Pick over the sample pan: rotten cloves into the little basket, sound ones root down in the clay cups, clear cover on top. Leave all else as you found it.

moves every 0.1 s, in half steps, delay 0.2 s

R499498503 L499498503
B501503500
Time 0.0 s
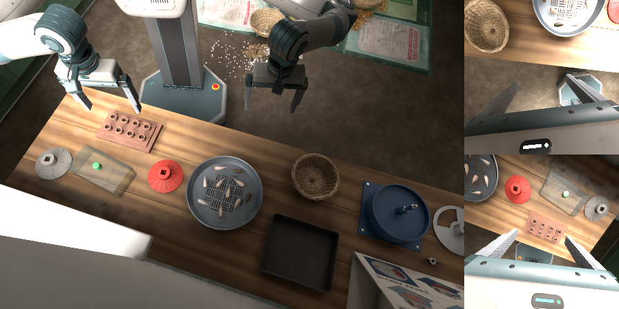C566 R423665355500600500400500505128e348629381 L536678365500600500400500505128e584646425

B504510500
B508519500
L502500499 B513529500
B517538500
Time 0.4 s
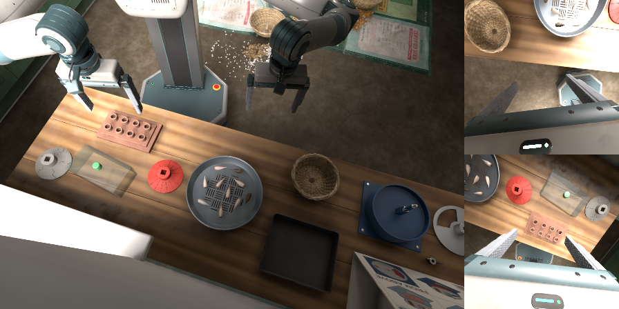C566 R425665354500600500400500505128e350629380 L538677364500600500400500505128e585646425

B520546501
B523553501
R499498503 B525558500
B527562500
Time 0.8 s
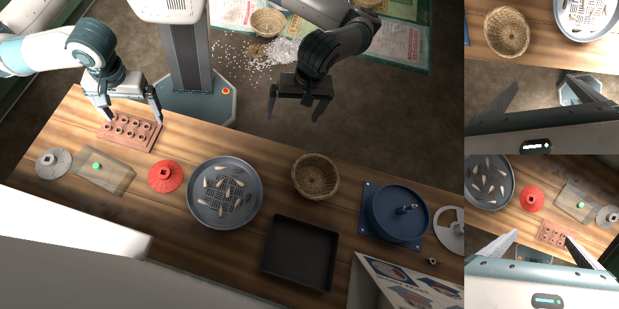C566 R442665345500600500400500505128e365629373 L555678356500600500400500505128e600646417

B527564501
B528564501
B527563501
B527561501
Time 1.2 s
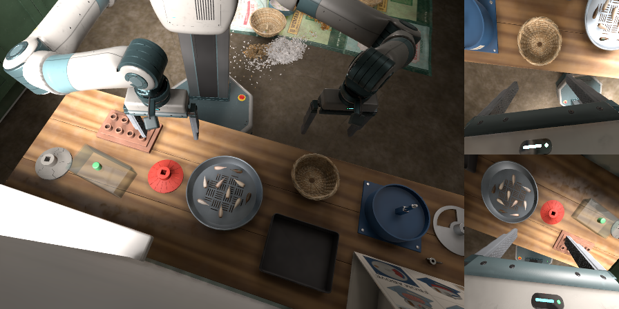C566 R468665333500600500400500505128e390629361 L581678344500600500400500505128e625646406

B525557500
B522551500
B519544500
B516536501
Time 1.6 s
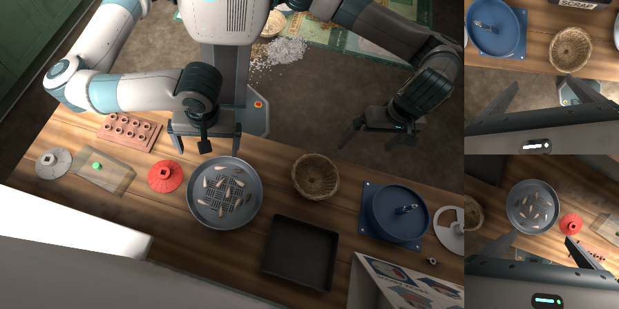C566 R493665321499600500400499504128e415629348 L605678332500600500400500504128e650646394

B512528501
B507518500
B503508500
hold
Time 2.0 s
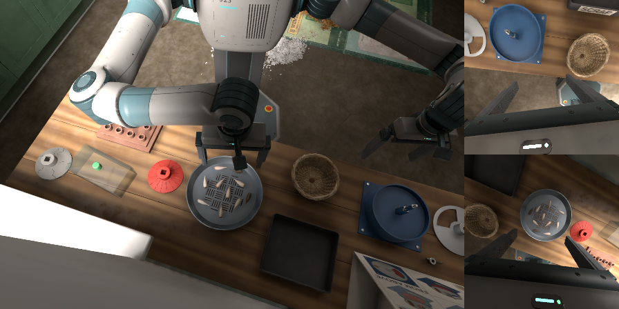C566 R507665314499600500400499504128e431629341 L620678325500600500400500504128e666646386

hold
hold
hold
hold
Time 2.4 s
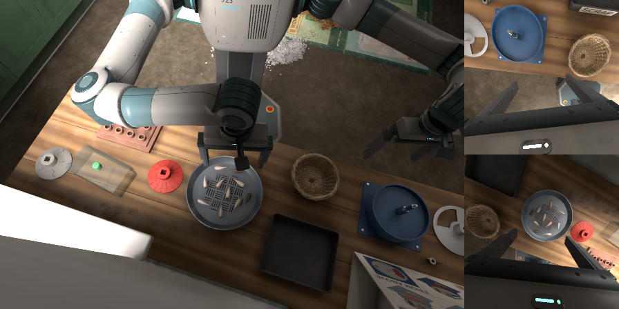C566 R507665314500600500400500504128e433629340 L620677325500600500400500504128e668646385

hold
hold
hold
hold
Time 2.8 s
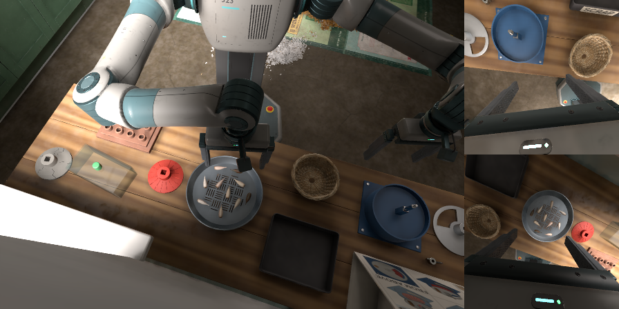C566 R508665314500600500400500504128e433629340 L621678325500600500400500504128e668646386

hold
R505516497500506500460e500496500
R511536492500512500460e504492500
R520558482500516500460e504484500
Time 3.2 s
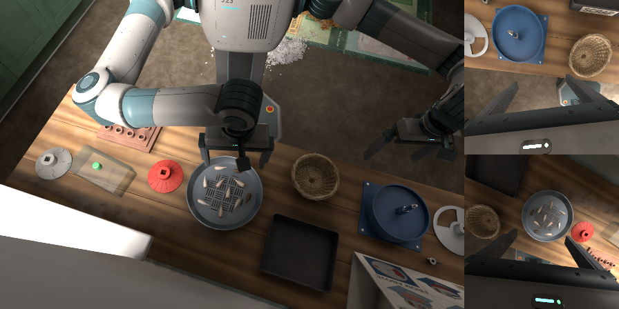C566 R508665314500600500400500504127e433629340 L620678325500600500400500504128e668646385

R530572475500518500460e515482499
R534580470499518498460e525486496
R537588471499520498473e530512493
R535592472499520498500
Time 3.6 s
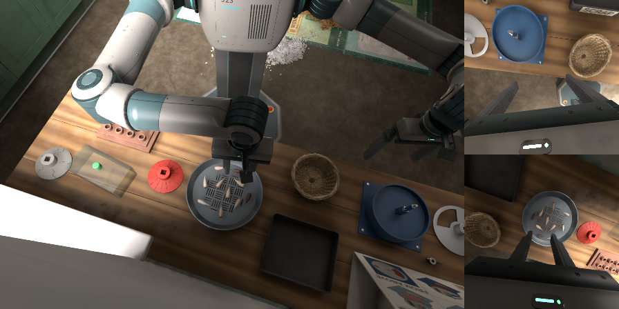C566 R512675311499600500401499513037e434627340 L620678325500600500400500504128e668645385

R533596473499520498500
R529596477497518499500
R522590481497520499500
R513574491497518499500
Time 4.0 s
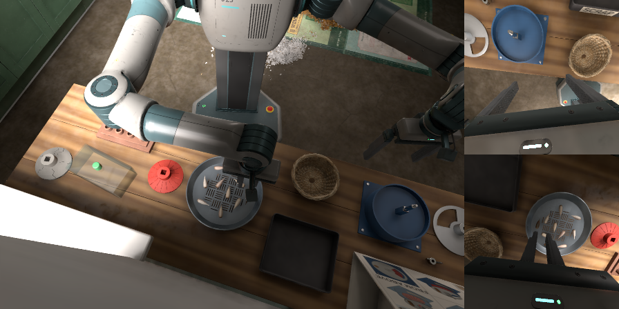C566 R517690306499600501403499524022e439630339 L620678325500600500400500504128e668645386

R505560497499518498500
R500538500499516498500
R498524501499512498500
hold
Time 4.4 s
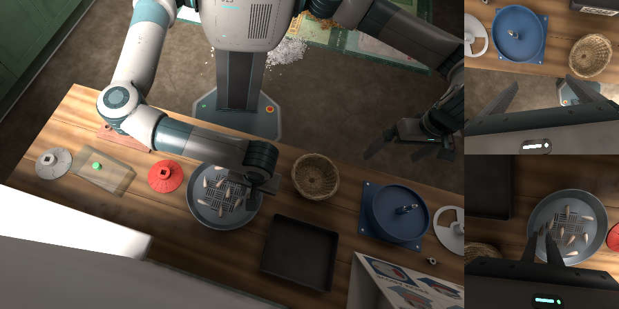C566 R520702304500600500406500534022e442637338 L620678325500600500400500504128e668645386

R499504503500504500500
hold
hold
hold
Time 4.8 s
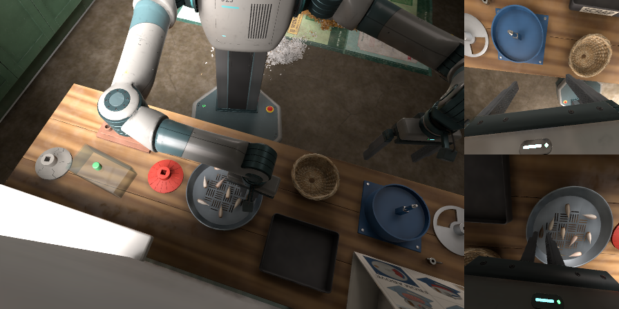C566 R520705304500600500408500538022e442640338 L620678325500600500400500504128e668645386

hold
hold
R497496504
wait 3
R499512503
R500526504
R500538504
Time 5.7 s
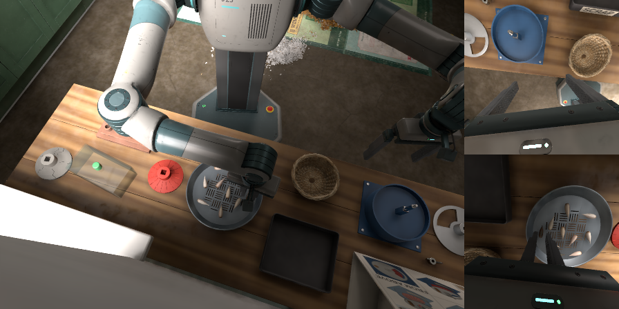C566 R520705304500600500408500538022e442639338 L620678325500600500400500504128e668645386

R499540503
R498532501
R498522501
R499512503
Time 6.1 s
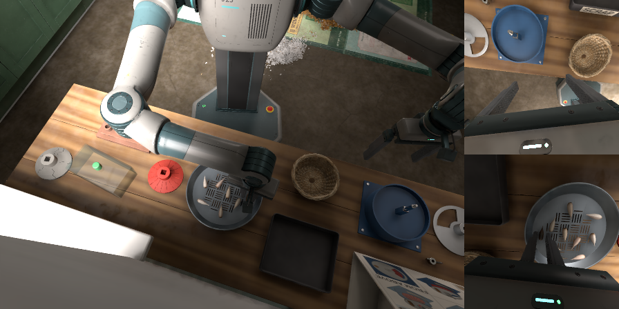C566 R520711304500600500408500538022e442642338 L620678325500600500400500504128e668645386

hold
hold
hold
R498498501500500500488
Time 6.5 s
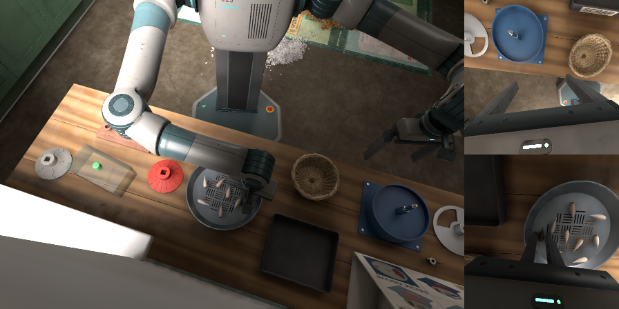C566 R520713304500600500408500538022e442644339 L620678325500600500400500504128e668645386

hold
hold
R496498502498500501497
R497498504497500499497
R497498504499500498497
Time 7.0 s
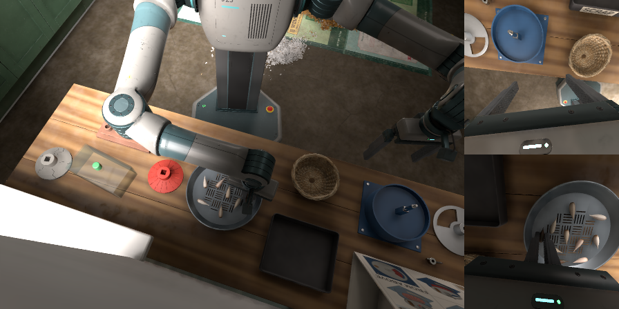C566 R520713304500600500408500538012e442644339 L620678325500600500400500504128e668645386

R498494501500500500497
R498478501504504498497
R499456503507508496497
R507430505509514495497
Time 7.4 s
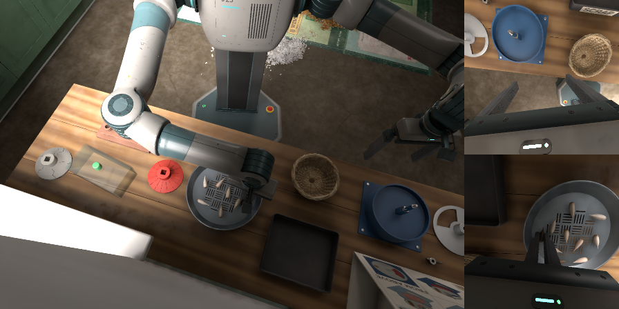C566 R520713304500600499408500538012e442644339 L620678325500600500400500504128e668645386

R521412509511516494497
R549412519512516493500
R575424529512516493500
R596450539512516493500
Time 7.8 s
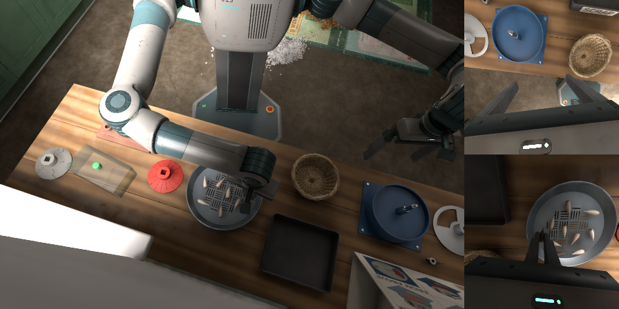C566 R521704304502600504410500544012e442640338 L620678325500600500400500504128e668645386

R608470544511516494500
R612486546511516494500
R613490548511516492500
R614492547511516492500
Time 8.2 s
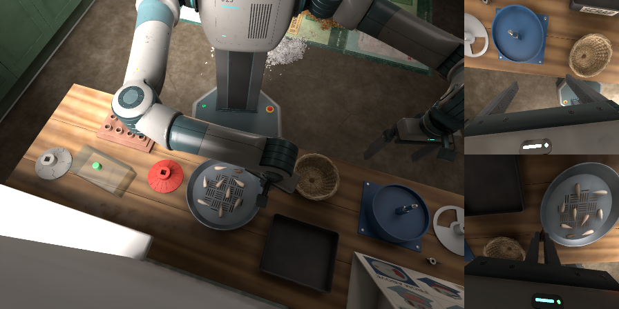C566 R535694309506599510415500552012e453636337 L620678325500600500400500504128e668645386

R615494544510516490500
R615504544509516491500
R607520542509518491500
R589546533509518491500
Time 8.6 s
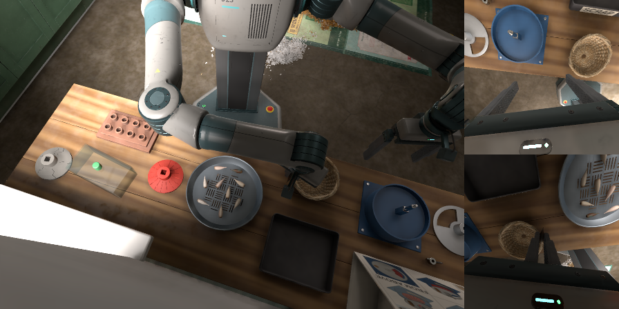C566 R554693317511598516420500560012e468637338 L620678325500600500400500504128e668645386

R564568522510518490500
R536574512509516491500
R517568507509514491500
R506550503507514492500
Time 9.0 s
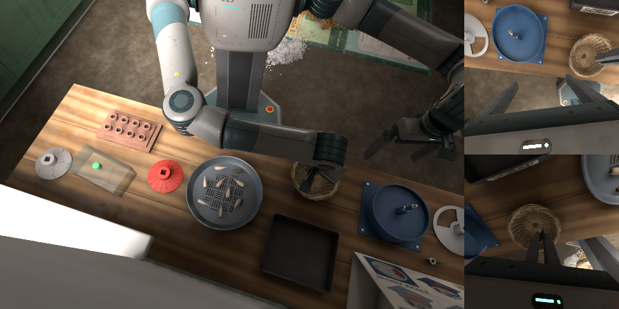C566 R570699322517596520426499567012e478642340 L620678325500600500400500504128e668645385

R501534502505510493500
hold
R498506501501504497500
R498500501499502498500
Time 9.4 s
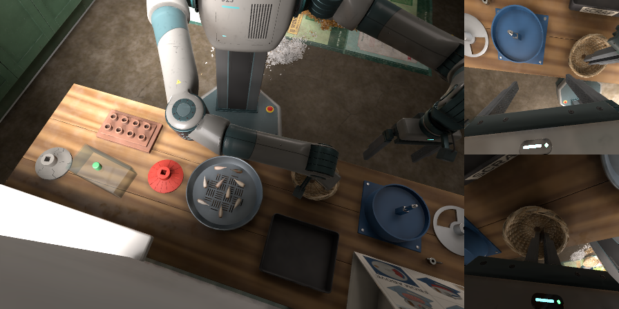C566 R572709323523595523431499573012e478650340 L620678325500600500400500504128e668645385

hold
hold
hold
R499498503500500500509
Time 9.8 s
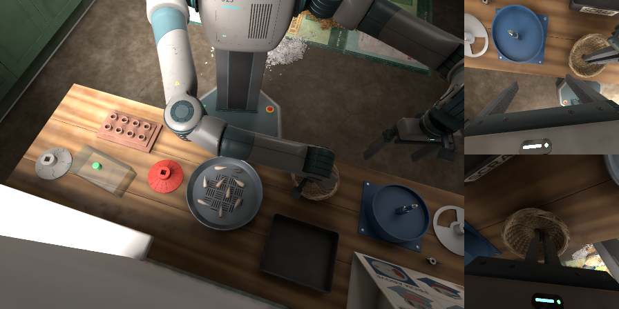C566 R572710323525594523432500574012e477651340 L620678325500600500400500504128e668645386

hold
hold
hold
R499486503500504500500
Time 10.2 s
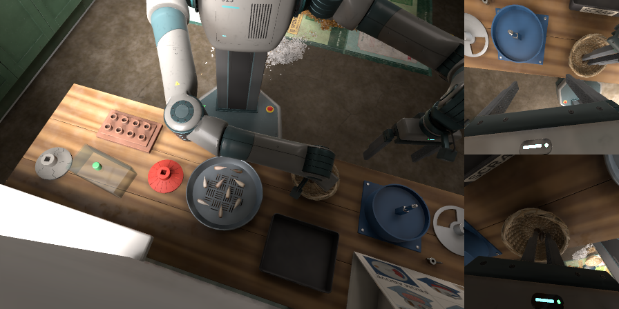C566 R572710323525594523432500574021e477651340 L620678325500600500400500504128e668645386

R499468503502514499500
R492442502501524497500
R481420503501532497500
R458418502501534497500
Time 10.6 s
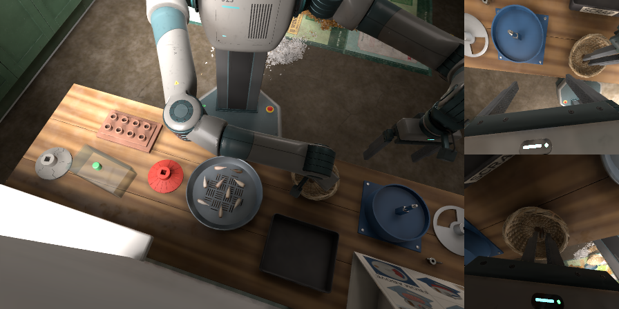C566 R572708323526594522436500576021e476650340 L620678325500600500400500504128e668645385

R430432506503536496500
R403454505503536496500
R385476506503536496500
R377490508503534496500
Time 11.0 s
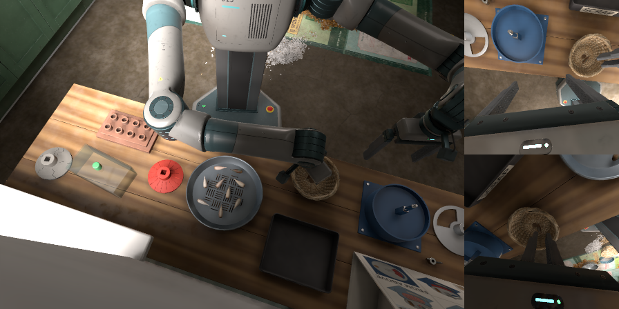C566 R565696323531594517452501588021e466645338 L620678325500600500400500504128e668645385

R379498512503534496500
R380500513503534496500
R381500515503534496500
R380500513503534496500
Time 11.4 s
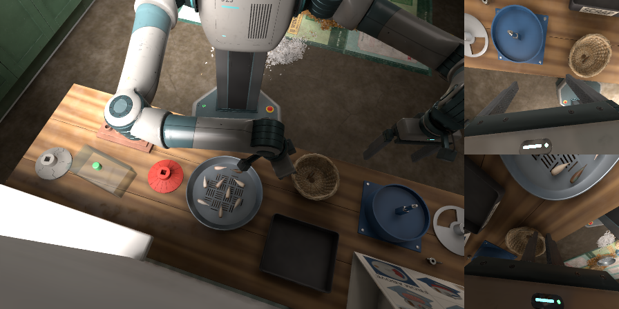C566 R546694324536593510470501595021e443645339 L620678325500600500400500504128e668645386

R380502511503536496500
R386512508501536497500
R399526507501536497500
R422538508501534497500
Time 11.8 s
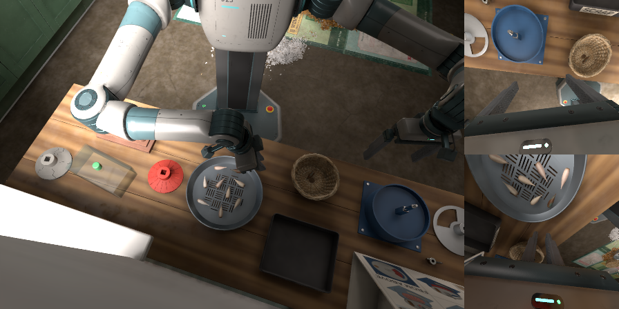C566 R527694325540592503490501599021e422647344 L620678325500600500400500504128e668645386

R450546504501532497500
R474542503501528497500
R488530502502522499500
R494518501502516499500
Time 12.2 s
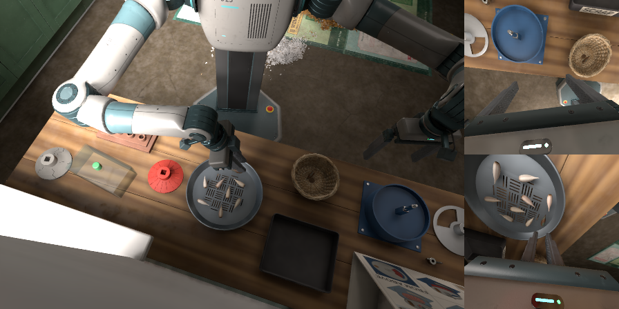C566 R515701326541591496509500600021e407652351 L620678325500600500400500504128e668645386

hold
hold
hold
R499498503
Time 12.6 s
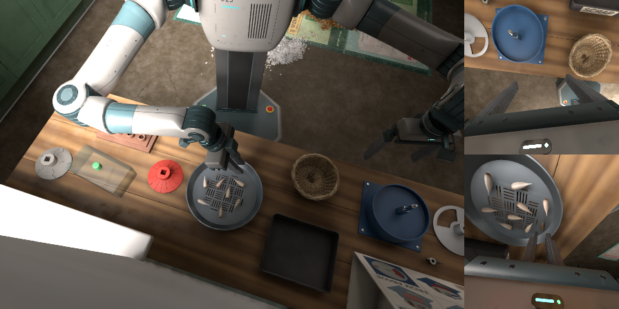C566 R514704326541591493518499598021e405655353 L620678325500600500400500504128e668645386

hold
R499500503
R500512500
R500524500
R500534500
R498536501
R496530502
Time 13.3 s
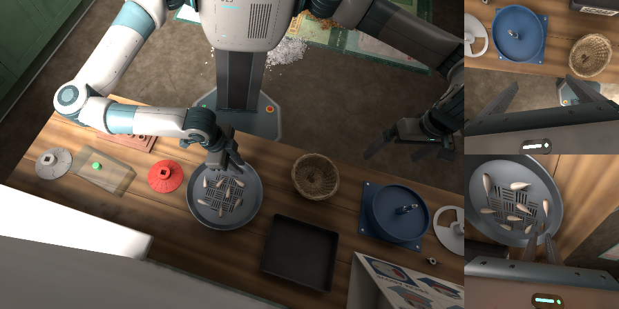C566 R514706326541591493518499598021e405656353 L620678325500600500400500504128e668645386

R496520502
R496512502
hold
hold
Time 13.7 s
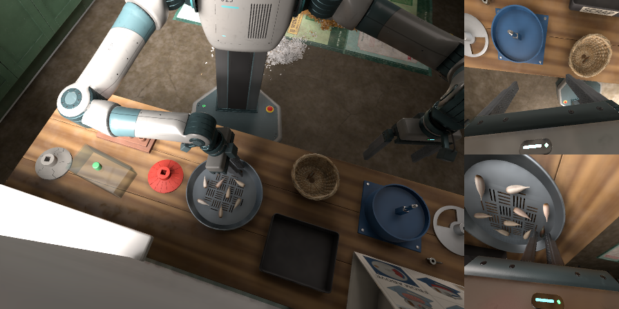C566 R514711326541591493518499598021e405659354 L620678325500600500400500504128e668645386

hold
hold
R499498503498500501489
hold
hold
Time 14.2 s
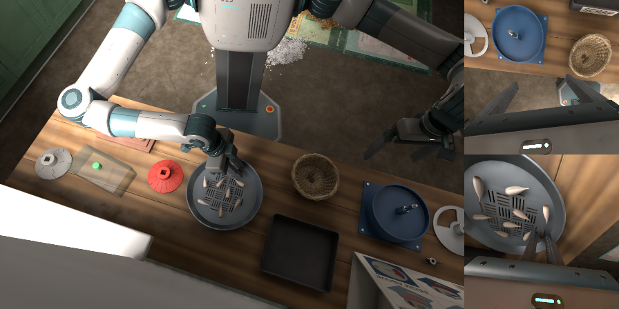C566 R514712326541591493518499598021e405659354 L620678325500600500400500504128e668645386

R498498501500500500497
hold
R498498501499500498497
R499486503500506500497
